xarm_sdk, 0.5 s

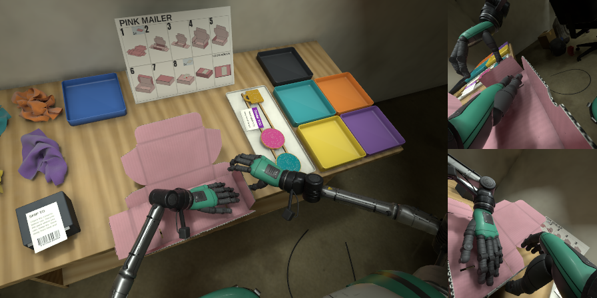R 484 -179 881, 39 34 -86, 65 56 51, 78, tips 20 0 125, 21 93 125, 4 93 125, -13 93 122, -28 95 107. L 439 -66 776, -6 -18 -98, -6 98 -17, 28, tips 55 -104 74, 27 -143 96, 6 -151 105, -17 -142 100, -40 -122 86. Base. Camera 182 103 1654, 45 -29 -84, -35 -93 13
right.set_servo_cartesian([484.2, -178.8, 881.0, 149.0, -0.1, 130.9])
right.set_gripper_position(689)
right.move_thumb(19.6, 0.4, 124.7)
right.move_index(21.1, 93.1, 125.4)
right.move_middle(4.0, 93.4, 125.2)
right.move_ring(-12.6, 93.5, 121.7)
right.move_little(-28.0, 94.9, 107.1)
left.set_servo_cartesian([439.3, -65.9, 776.0, -169.9, -4.1, -177.3])
left.set_gripper_position(251)
left.move_thumb(55.1, -103.8, 74.1)
left.move_index(26.8, -143.2, 96.4)
left.move_middle(5.5, -151.1, 104.7)
left.move_ring(-16.9, -142.4, 100.3)
left.move_little(-39.8, -122.4, 85.5)
base.move(0.0, 0.0, 0.0)

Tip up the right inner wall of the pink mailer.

right.set_servo_cartesian([488.6, -201.0, 888.3, 151.5, 0.0, 130.9])
right.set_gripper_position(695)
right.move_thumb(15.6, 0.4, 124.7)
right.move_index(21.1, 93.2, 125.4)
right.move_middle(4.1, 93.6, 125.2)
right.move_ring(-12.6, 93.6, 121.7)
right.move_little(-28.1, 95.0, 107.1)
left.set_servo_cartesian([439.4, -39.3, 788.4, -173.0, -3.8, -174.3])
left.set_gripper_position(69)
left.move_thumb(54.8, -103.9, 74.3)
left.move_index(26.8, -143.2, 96.3)
left.move_middle(4.9, -130.3, 121.4)
left.move_ring(-18.0, -145.1, 97.6)
left.move_little(-39.8, -122.5, 85.4)
base.move(0.0, -0.1, 0.0)
